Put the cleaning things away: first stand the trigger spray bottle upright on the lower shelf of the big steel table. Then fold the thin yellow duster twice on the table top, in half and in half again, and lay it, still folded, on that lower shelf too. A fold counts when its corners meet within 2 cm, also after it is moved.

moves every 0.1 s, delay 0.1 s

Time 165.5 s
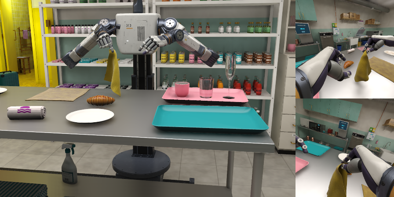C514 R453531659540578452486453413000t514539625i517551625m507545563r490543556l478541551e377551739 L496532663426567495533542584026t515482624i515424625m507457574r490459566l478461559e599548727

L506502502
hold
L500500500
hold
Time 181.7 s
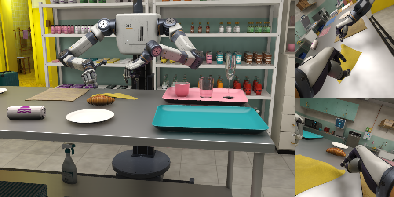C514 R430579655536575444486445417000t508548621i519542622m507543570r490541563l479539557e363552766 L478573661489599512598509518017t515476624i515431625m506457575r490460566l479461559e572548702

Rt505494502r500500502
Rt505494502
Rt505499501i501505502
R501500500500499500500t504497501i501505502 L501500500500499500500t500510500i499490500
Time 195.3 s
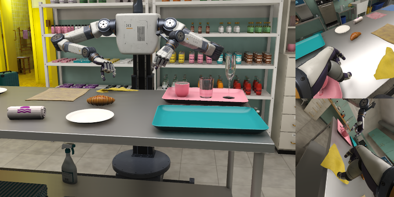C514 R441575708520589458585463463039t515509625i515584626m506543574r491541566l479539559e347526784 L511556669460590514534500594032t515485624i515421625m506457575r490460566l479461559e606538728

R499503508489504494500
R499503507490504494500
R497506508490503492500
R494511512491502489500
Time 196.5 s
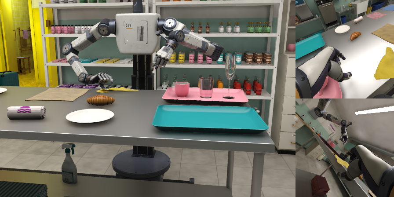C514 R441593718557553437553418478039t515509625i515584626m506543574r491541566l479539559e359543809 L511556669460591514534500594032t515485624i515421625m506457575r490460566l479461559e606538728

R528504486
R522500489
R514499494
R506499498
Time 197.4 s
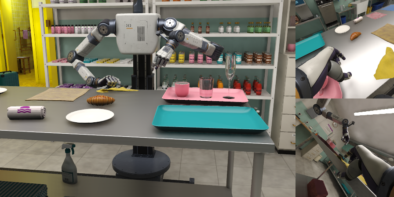C514 R452594713557550435551416480038t515510625i515584626m506543574r491541566l479539559e368557807 L511556669460590514534500594032t515485624i515421625m506457575r490460566l479461559e606538728

R497494500501502498500
R497494500502502498500t500503500i500496500
R498495500502502498500t500503500i500495500
R498495500502502498500t500503500
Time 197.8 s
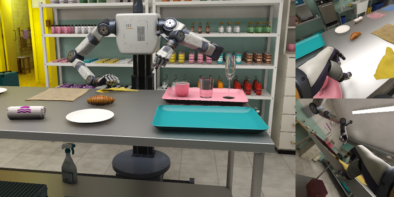C514 R451592713556550434548416476030t515516625i515580626m506543574r491541566l479539559e368556808 L511556669460590514534500594032t515485624i515421625m506457575r490460566l479461559e606538728

R498495500501502497500t500504500i500494500
R498495501502502497500t500504500i500493500
R498495501t500504500i500493500
R498495500502501498500t500504500i500493500
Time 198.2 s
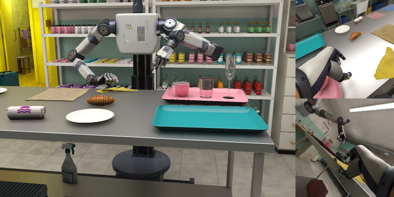C514 R450590713556550434544415473022t515520625i515573626m506543574r491541566l479539559e368555810 L511556669460590514534500594032t515485624i515421625m506457575r490460566l479461559e606538728

R498495500502502498500t500504500i500492500
R498495500502502498500t500505500i500492500
R498495500501502498500t499505500i500492500
R498496499501502498500t500505500i501492500
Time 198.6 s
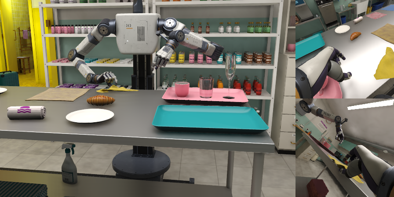C514 R449588713556550434541414470013t515525625i515564626m506543574r491541566l479539559e368554812 L511556669460590514534500594032t515485624i515421625m506457575r490460566l479461559e606538728

R498498499502502497500t500505500i501492500
R499501500502501497500t500505500i501492499
R498503500502501498500t500506500i501492499
R498503500502502498500t500506500i501493499
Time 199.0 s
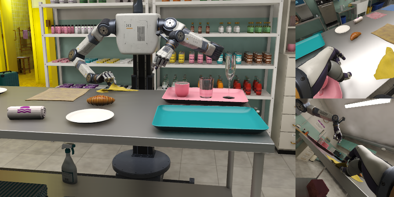C514 R449588713556550434538414467002t515531625i516554626m506543574r491541566l479539559e368554813 L511556669460590514534500594032t515485624i515421625m506457575r490460566l479461559e606538728

R498503500502502498500t500506500
R499503500501502498500t500506500i501496499
R499503499501502498500t500507499
R498503499502502498500t500508499
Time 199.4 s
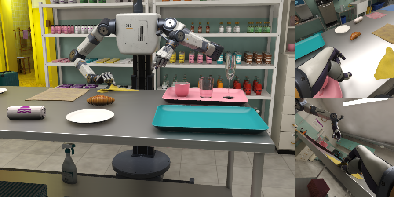C514 R448589713556550434534413464000t515536625i517550625m506543574r491541566l479539559e370555814 L511556669460590514534500594032t515485624i515421625m506457575r490460566l479461559e606538728

Ri500498499
Rt500510497i500492497m500500499r499500499l500500499
Rt501515494i502486494m501500497r499500497l500500498
Rt501520493i503483493l501500497
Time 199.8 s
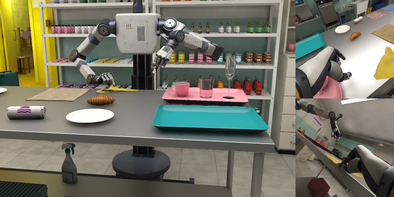C514 R447589712556550434533414462000t515537626i517550625m506543574r490541566l479539559e370555815 L511556669460590514534500594032t515485624i515421625m506457575r490460566l479461559e606538728

Rm500500497r500500497
Rt501520493m500500497r500500497l501501497
Rm500500497
R500499499501500500500m500500497r500500497l500500498
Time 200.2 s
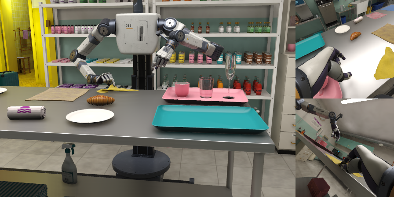C514 R447589712556550434533414462000t515538625i518550625m506543569r490540562l479539555e370555815 L511556669460590514534500594032t515485624i515421625m506457575r490460566l479461559e606538728

R501495497504500500500m500500497l500500498
R501490495508500502500m500500497r500501497l500500498
R502485493512500503500m500500497l500501498
R502482491515500503500r500501497
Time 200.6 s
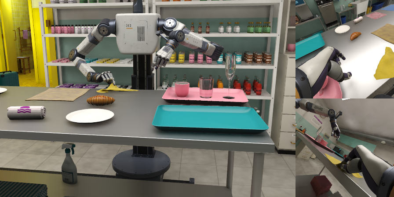C514 R448587711554556438534418455000t515538625i518550625m506543566r490541559l479540553e369554814 L511556669460590514534500594032t515485624i515421625m506457575r490460566l479461559e606538728

R503480488517500504500m500501498r500501498l500501499
R503481487518500504500l500501499
R503482486518500504500m500501499r500501499
R503484485518500504500m500501499r500501499l500501499
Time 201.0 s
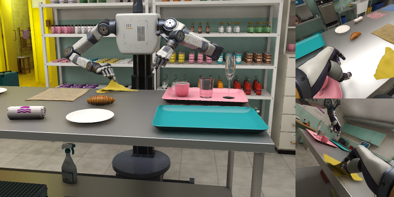C514 R449580707551573454539433437000t515539625i518550625m506544563r490542557l478541551e362550806 L511556669460590514534500594032t515485624i515421625m506457575r490460566l479461559e606538728

R504484484519500505500
R504485483519500505500
R503485483519500505500
R503486483518500504500
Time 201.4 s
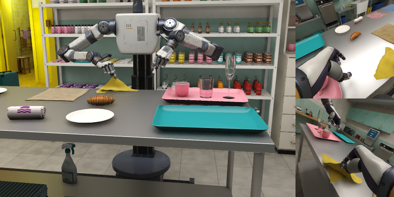C514 R451574701545586475543455422000t515539625i518550625m506545562r490543556l478542551e357546789 L511556669460591514534500594032t515485624i515421625m506457575r490460566l479461559e606538728

R504488482518500504500
R505492480518500504500
R505495478519500505500
R505497476519500505500
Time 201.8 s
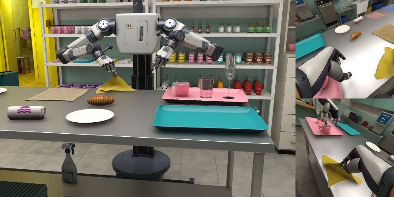C514 R452570695539592498545479413000t515539625i518550625m506545562r490543556l478542551e359547770 L511556669460591514534500594032t515485624i515421625m506457575r490460566l479461559e606538728

R506498475519500505500
R506499476518500505500
R506499475518500505500
R506501474518500504500
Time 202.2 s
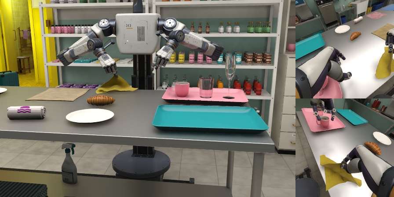C514 R455569686531592523546506412000t515539625i518550625m506545562r490543556l478542551e367548750 L511556669460591514534500594032t515485624i515421625m506457575r490460566l479461559e606538728

R507506471516500504500
R507512470514500504500
R507515470512500503500
R507516472511500503500
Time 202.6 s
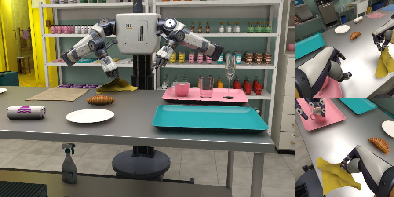C514 R458572675526587543545529416000t515539625i518550625m506545562r490543556l478542551e378546733 L511556669460591514534500594032t515485624i515421625m506457575r490460566l479461559e606538728

R506514475509500502500
R505512480506500502500
R503509484504500501500
R502506489503500501500
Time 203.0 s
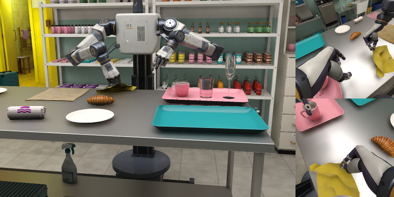C514 R461578666523581553545540420000t515539625i518550625m506545562r490543556l478542551e388545724 L511556669460591514534500594032t515485624i515421625m506457575r490460566l479461559e606538728

R501503495502501501500
hold
hold
R500500500
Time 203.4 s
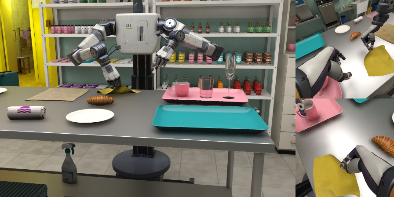C514 R461579664522580555544543421000t515539625i518550625m506545562r490543556l478542551e391544721 L511556669460590514534500594032t515485624i515421625m506457575r490460566l479461559e606538728

hold
hold
hold
hold
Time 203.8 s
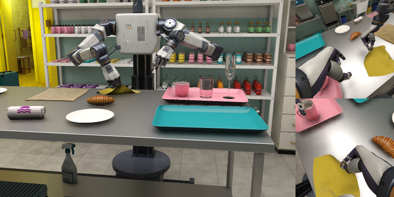C514 R461579664522580555544542421000t515539625i518550625m506545562r490543556l478542551e391544721 L511556669460590514534500594032t515485624i515421625m506457575r490460566l479461559e606538728

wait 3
R502503496501500500500
R504506491
R506508485502499501500
R507510482503499501500
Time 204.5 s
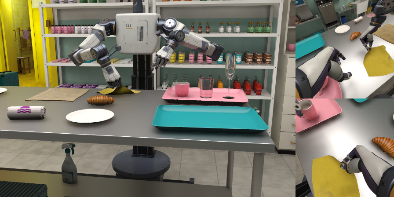C514 R462580661522580556544543421000t515539625i518550625m506545562r490543556l478542551e393544720 L511556669460591514534500594032t515485624i515421625m506457575r490460566l479461559e606538728

R508510479503500501500
R509511478503500501500
R509510478
R509509478501500501500
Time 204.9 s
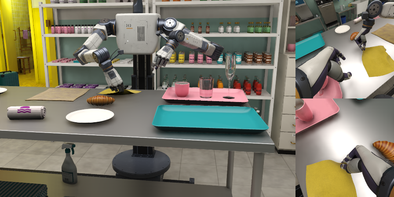C514 R466585653521577560544548424000t515540625i518550625m506545562r490543556l478542551e402542714 L511556669460591514534500594032t515485624i515421625m506457575r490460566l479461559e606538728

R507507480
R506505483
R505504487
R504502491
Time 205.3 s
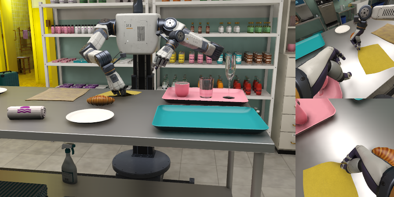C514 R469587645520577561543549424000t515540625i518550625m506545562r490543556l478542551e413538709 L511556669460591514534500594032t515485624i515421625m506457575r490460566l479461559e606538728

R502501495
hold
hold
hold
R501499498t501514495i502486494m500500501r500500501l500500501
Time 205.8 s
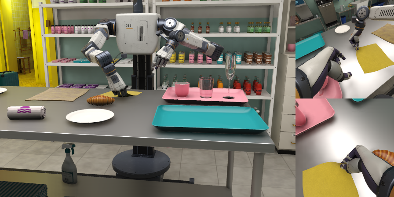C514 R470588643520577560543548424000t515540625i518550625m506545562r490543556l478542551e416536708 L511556669460590514534500594032t515485624i515421625m506457575r490460566l479461559e606538728

R502498496t501502498i500500499m500499505r500499502l501499503
R503497494t500487499i498516500m500499506r500498505l501498506
R503497494t500482500i497521500m500498508r500498508l501498507
R502497494t500483500i497520499m500499507
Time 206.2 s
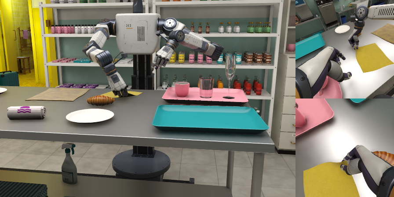C514 R471587642520577560543548424002t515534624i517558625m506544568r490541560l479540555e418535707 L511556669460590514534500594032t515485624i515421625m506457575r490460566l479461559e606538728

R502497495t500491500i499510500m500500505r500500504l500499503
R503497495i500502500r500500502
R502497495e506490495
R501498496i500499500
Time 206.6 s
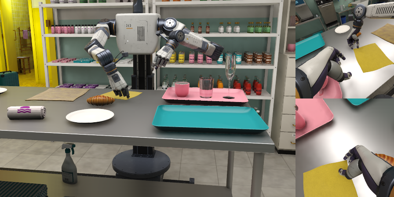C514 R472586640520577560543548424022t515521624i515573625m506543574r490540565l479539559e422532705 L511556669460590514534500594032t515485624i515421625m506457575r490460566l479461559e606538728

Rt500501500
hold
hold
R503493494t500490500i500510500 L497500496t500503500i500498500
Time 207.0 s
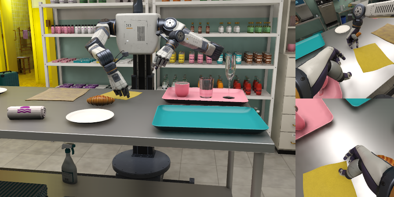C514 R472585639520577560543548424021t515522624i515572625m506543574r490540566l479539559e423530704 L511556669460590514534500594032t515485624i515421625m506457575r490460566l479461559e606538728

R506485488498500499500 L494500493
R506475489493500498500 L490504492500500499500
R502470495489501498500e466503505 L487508494500500498500
R494470504486503498500e448510512 L483509496499501498500
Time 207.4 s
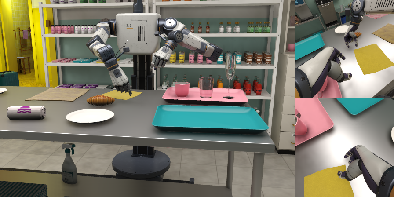C514 R474578635522580556544543421035t515512624i515582625m506543574r490540566l479539559e425527703 L509558666460591514534500594035t515488624i515419625m506457575r490460566l479461559e604540725

R489474513486505498500 L482510497499502497500
R484482522487508498500 L482511497
R480489529489512500500 L482511497499501498500
R476495535490514501500 L483511497499501498500
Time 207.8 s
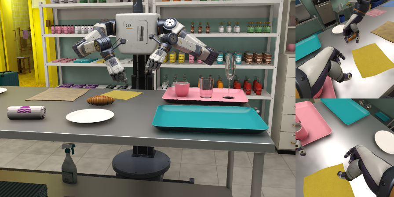C514 R469569640528589537537525411036t515512624i515582625m506543574r490540566l479539559e403532709 L501562665464592514535500593035t515488624i515419625m506457575r490460566l479461559e597545720

R474496537491515501500 L482510498499502498500
R475498537492515500500 L481510499
R477499536492516501500 L480510499499501499500
R481502533493516501500 L481510499499501499500
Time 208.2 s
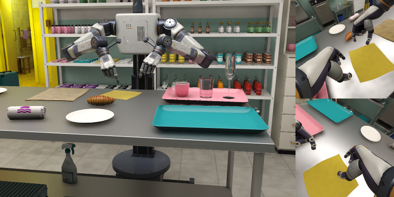C514 R458568654533593518516513402036t515512624i515582625m506543574r490540566l479539559e381538724 L494566663466593514537500593035t515488624i515419625m506457575r490460566l479461559e590549717

R485504528495517501500 L481509499
R488507526496517501500 L481509500500501499500
R490508523497517501500 L481508500
R491509523497517501500 L481509500499501500500
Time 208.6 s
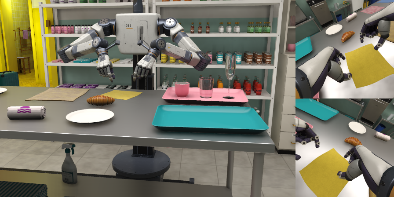C514 R451570665534594502491505401036t515512624i515582625m506543574r490540566l479539559e372542736 L486570663468594514539500592035t515488624i515419625m506457575r490460566l479461559e583553714

R491509522497517500500 L482509500499501500500
R492508520497516500500 L483509500499501499500
R493506517498514501500e498506510 L486507500499501499500
R495505513499511501500 L488505500
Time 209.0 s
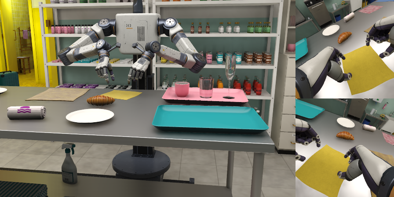C514 R447573673533594489468501405036t515512624i515582625m506543574r490540566l479539559e369547743 L479573663469594513540500592035t515488624i515419625m506457575r490460566l479461559e577556711

R496505510499508500500 L491504499500501500500
R498503507499505500500 L495503499
hold
hold
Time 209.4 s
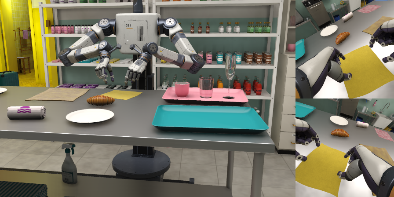C514 R445575676531594484458499409036t515512624i515582625m506543574r490540566l479539559e369548746 L476575662469594514541500591035t515488624i515419625m506457575r490460566l479461559e573557711

hold
R501512498501500500500 L501511499
R502524496 L501523497
R502530496501500500500 L501529496501501500500
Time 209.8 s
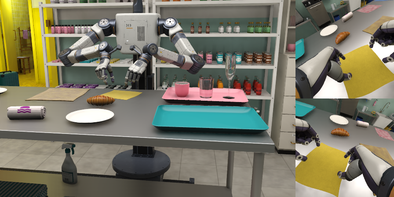C514 R446578676531594485458500409036t515512624i515582625m506543574r490540566l479539559e370549746 L476578662469594514541500591035t515488624i515419625m506457575r490460566l479461559e573557711

R502527496501500500500 L501527496
R501521497501501500500 L501522497
R501516498 L501516498
R501509499 L501508499500500500500
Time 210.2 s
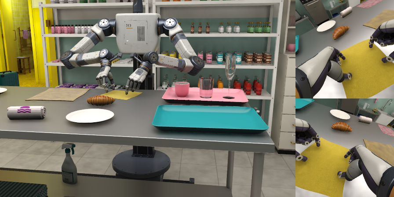C514 R447588674531594486458501409036t515512624i515582625m506543574r490540566l479539559e372553748 L476588661469594515542500591035t515488624i515419625m506457575r490460566l479461559e574560714

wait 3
L500500500
R500501500 L500501500
R500502500 L500502500
R500503500 L500503500
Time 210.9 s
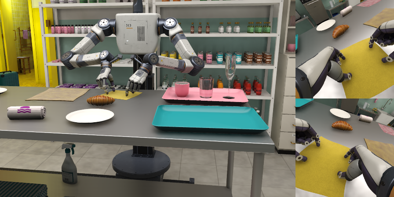C514 R447590674531594486457501410036t515512624i515582625m506543574r490540566l479539559e372554749 L477590661469594515542499591035t515488624i515419625m506457575r490460566l479461559e574560715

R500503500
L500502500
R500503500 L499502500
L499503500
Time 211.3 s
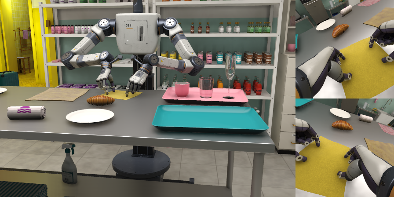C514 R447590674531594486457501410036t515512624i515582625m506543574r490540566l479539559e372554749 L477590661469594515542499591035t515488624i515419625m506457575r490460566l479461559e574561715

L500503499
Ri499500500
hold
Lt500499501
hold
Rt500505500i500495500 L500503500t500494500i500505500
R500502502 L500503501t500495500
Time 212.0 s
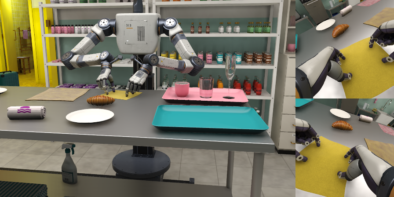C514 R447591674531594485457500409036t515512624i515582625m506543574r490540566l479539559e373555749 L477591660469594515542499591036t516489625i515419625m506457575r490460566l479461559e574561715

R501502503t500505500i500495500 L501503503i500505500
R501503503t500504500i500495500 L502502503t499496500i500505500
R502503503t500503500i500495500 L502502503t499496500
R502503504t500503500 L501502503t499496500i500504500
